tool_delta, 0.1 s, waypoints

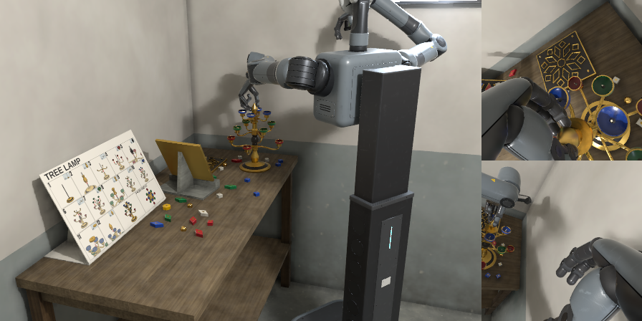R 469 168 2090, -1 100 0, -64 -1 77, 58, tips 17 10 123, 27 84 124, 6 84 124, -13 40 66. L 50 492 2155, 41 90 -12, 91 -42 -6, 21, tips 18 -27 123, 25 -64 125, 6 -65 125, -13 -41 58. Base. Camera 810, -1 34 94, 100 2 0

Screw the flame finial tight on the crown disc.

R500499500500500500499t500501500i500499500m500500500r500500500 L502503503508455598486t500482495i499508497m500510496r500499498 B500500500
